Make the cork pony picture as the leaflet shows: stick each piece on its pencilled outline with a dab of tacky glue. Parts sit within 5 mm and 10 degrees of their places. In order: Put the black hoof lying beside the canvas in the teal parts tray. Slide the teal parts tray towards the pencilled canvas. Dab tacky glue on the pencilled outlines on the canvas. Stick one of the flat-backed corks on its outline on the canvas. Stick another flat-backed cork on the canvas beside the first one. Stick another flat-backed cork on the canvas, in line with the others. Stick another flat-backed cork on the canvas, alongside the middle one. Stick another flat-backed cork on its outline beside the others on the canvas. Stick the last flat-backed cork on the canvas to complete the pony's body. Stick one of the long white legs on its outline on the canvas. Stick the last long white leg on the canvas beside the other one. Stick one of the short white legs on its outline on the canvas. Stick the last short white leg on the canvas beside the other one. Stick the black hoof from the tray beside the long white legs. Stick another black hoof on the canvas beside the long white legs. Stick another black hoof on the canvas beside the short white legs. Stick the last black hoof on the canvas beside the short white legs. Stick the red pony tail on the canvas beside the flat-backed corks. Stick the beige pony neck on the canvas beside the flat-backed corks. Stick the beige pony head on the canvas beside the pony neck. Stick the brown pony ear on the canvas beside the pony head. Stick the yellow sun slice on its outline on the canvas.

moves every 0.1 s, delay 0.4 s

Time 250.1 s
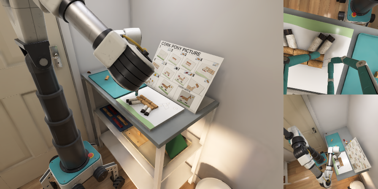C533 R489618446500600501451499587021t500462700i506504700m494503700e492548356

R486493580501443500500
R486493581501442500500
R489496580501444500500
R494499578501447500500
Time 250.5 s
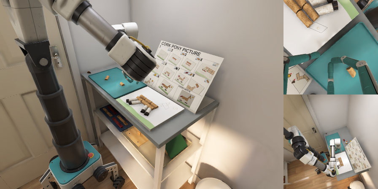C533 R486617469500600500413500549021t500462700i506504700m494503700e495552376

R503507571501456500500
R512514562501466500500
R518521548501477499500
R520524535501486499500
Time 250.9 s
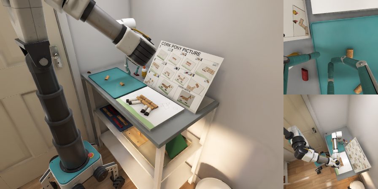C533 R482615495499600500401499489021t500462700i506504700m494503700e497550402

R515523521
R509519511
R503512504
R500506501501499500500
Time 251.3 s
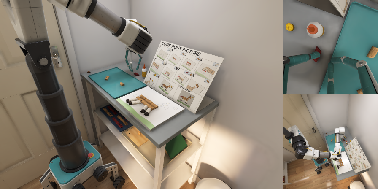C533 R486621516499600499412499452021t500462700i506504700m494503700e494545424

hold
hold
hold
hold
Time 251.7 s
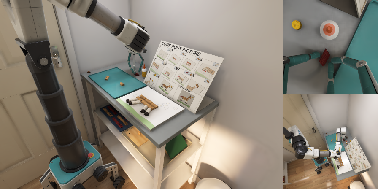C533 R489626518499600500413499450021t500462700i506504700m494503700e493545427

hold
Rt500495500
hold
hold
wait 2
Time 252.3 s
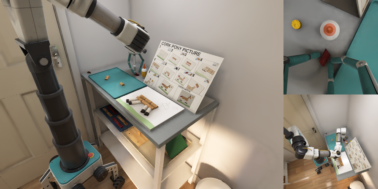C533 R489627518499600500414499449021t500462700i506504700m494503700e493545427

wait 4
R498507500500499499500t500505500i496498500m504498500
R497513500500498499500
R497516499t500505500
R498512500t500506500
R498507499t500506500i497499499
Rt500506499
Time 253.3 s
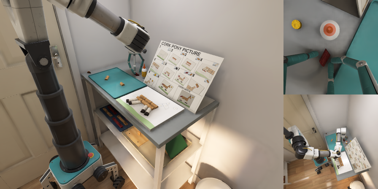C533 R489627518499600500414499449023t500459700i505503700m494503700e492545427

Rt500506499
R499503500t500505500
Rt500501500i495498498m504498498
Rt500505499i490495496m510495496
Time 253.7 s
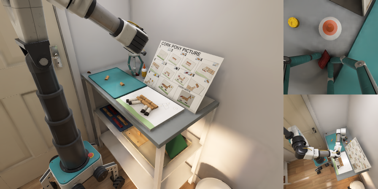C533 R488631518500600500415500448016t500467700i505502700m495502700e491547427

Rt500509497i485492493m515492493
Rt500510497i484492493m516492493
hold
Rt500509498
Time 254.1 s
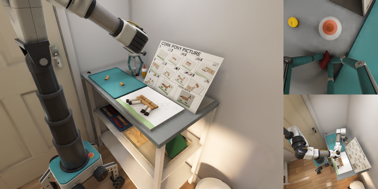C533 R488631518500600500415500448012t500472699i505502699m496501699e491547427

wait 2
R498497499t500507499i487493495m513494495
R498491498t500505499i489495496m511495496
R494479494500502500500t500504500i490496497m509496497
R490467489500506500500i491496497
R484462479500517500500t500503499i492496497m508496497
R480463470500529500500t500503499i492497497m508497497
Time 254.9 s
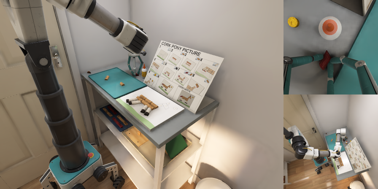C533 R488631518500600500415500448012t500472699i504501699m496501699e491547427

R482471461500543500500i493497497m507497497
R488479455500553500500
R495488451499559501500t500503500
R501493449499561501500m507497498
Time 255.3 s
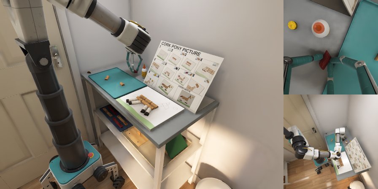C533 R485621513500600501408500461013t500471699i505501700m496501700e494546421

R505497449499562501500
R508499449499563500500t500503499e488521451
R509501449499563500500
R510503449499563500500m506498497e490513450
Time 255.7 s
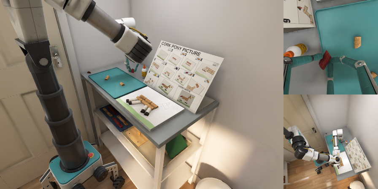C533 R482616500500600501401500511013t500471699i505501700m496501700e495551411

R511504449499563500500e495505449
R511504449499563500500t500502500i494498498e493503449
R511503450499562500500
R510503450499560500500
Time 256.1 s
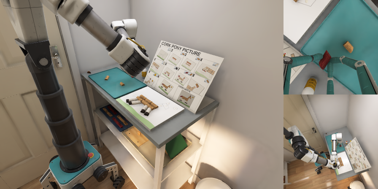C533 R485616483500600501430499571013t500471699i505501700m496501700e491557395

R510503451499554500500
R510503453499546500500
R509504457499534500500
R508506463499522499500
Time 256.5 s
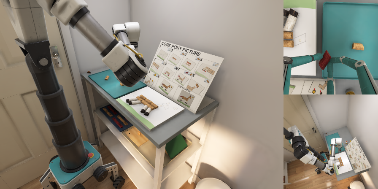C533 R489617465500600501499499600013t500470699i505501700m495501700e487560376

R505509474499512499500
R502509484
R500507493
hold
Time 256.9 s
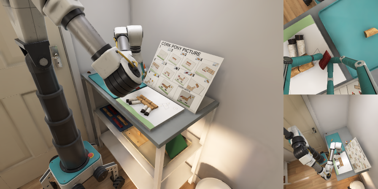C533 R492619452500600500539500592013t500470699i505501700m495501700e483561365

R499501500500500500500
hold
hold
hold
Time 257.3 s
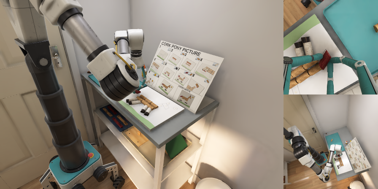C533 R493622447500600499546500589013t500470699i505501700m495501700e481560358

R499504500t500507499i489495496m511495496
R499510500t500509498i486493494m514493494
R500512499501500499500t500509498
R501510498t500509498i485493494m515493494
R501507497
R501504498500500500500
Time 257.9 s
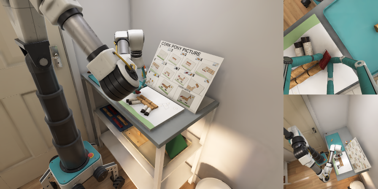C533 R493622447500600499546500589012t500471699i504501700m496501700e481560358

R500503499
R499503500
R499502500
hold
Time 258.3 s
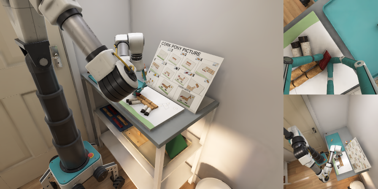C533 R494626446501600500546499589011t500472699i504501700m496501700e480560357

hold
Rt500494501i501502500m498502500
hold
Rt500493501
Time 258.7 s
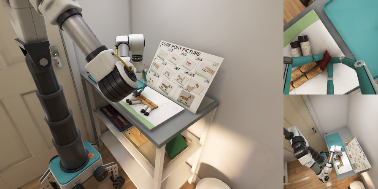C533 R494627446501600500546500589011t500472699i504501700m496501700e480560357

Rt500495500
Rt500496499i501501499
Rt500496499i501502499
Rt500495500m501501500
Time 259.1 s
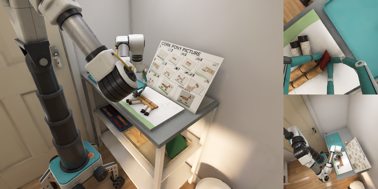C533 R494627446501600500546500589018t500466700i505503700m494502700e480560357

Rt500497500i499500500
Rm502502500
hold
Rm502502499
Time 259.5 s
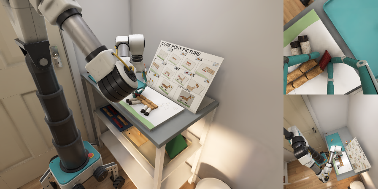C533 R494627446501600500546500589023t500460699i506504699m494503700e480560357

hold
Rm500500499
Rt500499500m500499500
R499496501
R500491502
R498484506m500499500
R495477511500501500500
R487474522500505500500
R478474536500512500500e509506534
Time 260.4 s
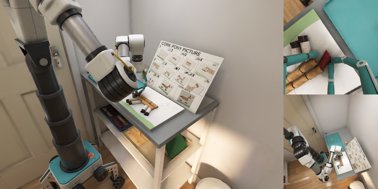C533 R494627446501600500546500589024t500458699i506504699m494504699e480560357

R468480550500520500500e515503548
R461487562500527500500e521498559
R459497565500529500500e514501563
R460508562500529500500e498510561
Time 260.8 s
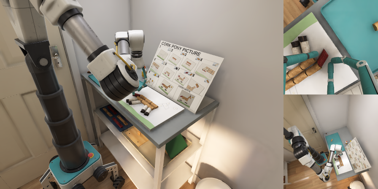C533 R493621449501600500547500588024t500458699i506504699m494503699e481560360

R465515553500524500500e486515552
R471519542500518500500
R479518530501511500500
R487517517
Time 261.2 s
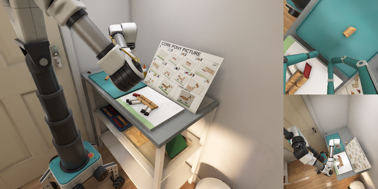C533 R481617469501600500570500571024t500458699i506504699m494503699e486563383

R493512508
hold
hold
hold
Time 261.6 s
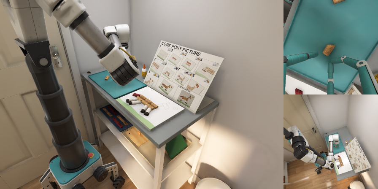C533 R473622482501600499582500557024t500458699i506504699m494503699e481567393

hold
R499507499500501500500t500503500i498499500m502499500
R499514499500502500500t500505500i496498500m504498500
R499517499t500505500
